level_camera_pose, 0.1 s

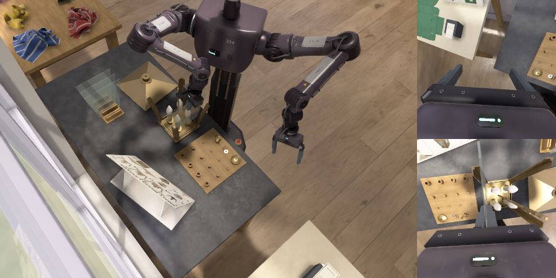R -6 1424 948, -19 98 -4, -62 -9 78, 3. L 430 1328 647, 7 88 -46, -76 35 55, 110. Base. Camera 1725, 6 88 48, 100 -7 0
R499856487481598496438491578003 L607832412507588454424535555110 B500500500

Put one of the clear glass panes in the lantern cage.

R501865487480598497436489576000
